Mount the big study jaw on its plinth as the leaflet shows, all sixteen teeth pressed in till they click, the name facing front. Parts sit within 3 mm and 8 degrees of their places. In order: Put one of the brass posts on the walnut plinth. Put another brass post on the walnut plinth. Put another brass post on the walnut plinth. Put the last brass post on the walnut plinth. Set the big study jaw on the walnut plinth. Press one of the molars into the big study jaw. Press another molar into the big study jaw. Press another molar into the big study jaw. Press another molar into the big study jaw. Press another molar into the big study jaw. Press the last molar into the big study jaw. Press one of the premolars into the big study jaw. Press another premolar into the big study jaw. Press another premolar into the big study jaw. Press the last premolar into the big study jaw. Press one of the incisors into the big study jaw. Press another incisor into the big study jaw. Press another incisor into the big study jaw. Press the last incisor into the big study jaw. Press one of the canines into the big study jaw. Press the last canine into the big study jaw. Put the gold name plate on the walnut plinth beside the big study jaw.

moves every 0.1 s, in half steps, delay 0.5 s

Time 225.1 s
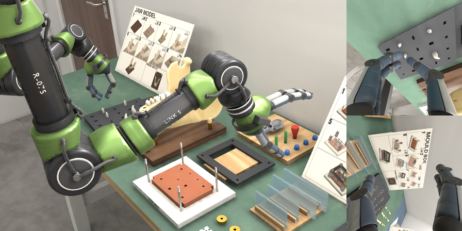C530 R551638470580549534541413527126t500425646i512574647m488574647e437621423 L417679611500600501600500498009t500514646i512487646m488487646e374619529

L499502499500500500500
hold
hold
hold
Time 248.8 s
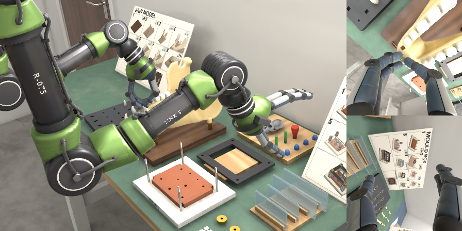C530 R551638469580549534541413527126t500425646i512574647m488574647e437621423 L459663559495600499598505483001t500508643i512489646m488490645e374621515

L448530628503492497500
L448538628503490497500
L451542625503490497500
L451546622503490497500
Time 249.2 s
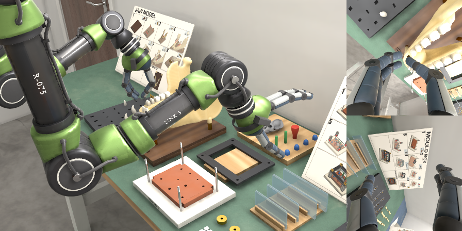C530 R551638469580549534541413527126t500425646i512574647m488574647e437621423 L454659571496600499599504485008t500513645i512488647m488488647e377620519

L452548618503492497500
L455550610504492499500
L459550600504492499500
L465550583
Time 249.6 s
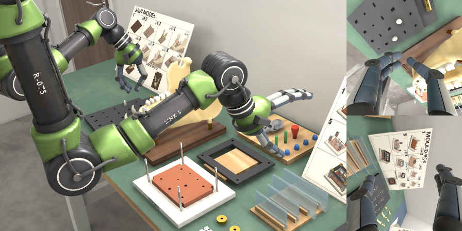C530 R551638469580549534541413527126t500425646i512574647m488574647e437621423 L446665593498600499600502490009t500514645i512487647m488487647e380619527

L469546570501494499500
L475544551
L484540534
L492534517
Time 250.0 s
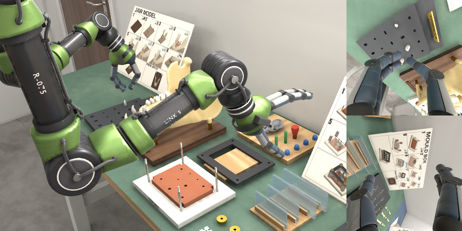C530 R551638469580549534541413527126t500425646i512574647m488574647e437621423 L439673613499600500600501495009t500514645i512487647m488487647e382616538

L497524506503500500500
hold
hold
hold
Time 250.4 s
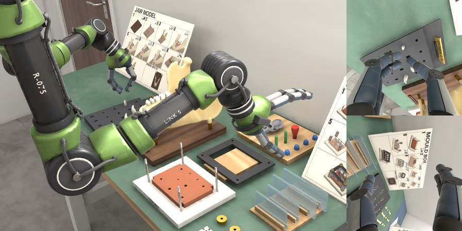C530 R551638470580549534541413527126t500425646i512574647m488574647e437621423 L434681624500600500600500498009t500514645i512487647m488487647e383613546

L499500499
hold
hold
hold
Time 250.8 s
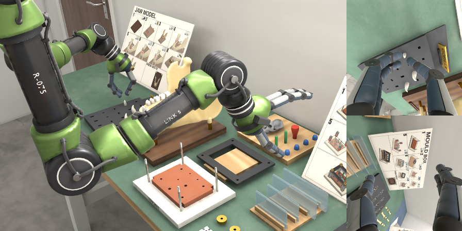C530 R551638470580549534541413527126t500425646i512574647m488574647e437621423 L433685626500600501600500499009t500514645i512487647m488487647e383612547

hold
hold
hold
hold
L500512497
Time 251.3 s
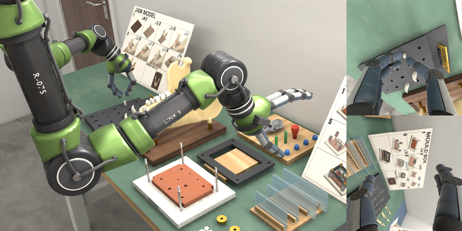C530 R551638469580549534541413527126t500425646i512574647m488574647e437621423 L433686626500600501600500499009t500514645i512487647m488487647e383612547

L501528499
L501538499
L501538499
L500532497
L500524497
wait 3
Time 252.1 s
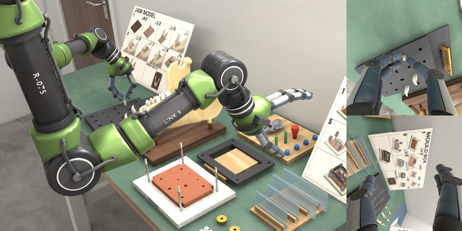C530 R551638469580549534541413527126t500425646i512574647m488574647e437621423 L433690626499600501600501499009t500514645i512487647m488487647e384611549

hold
hold
hold
hold
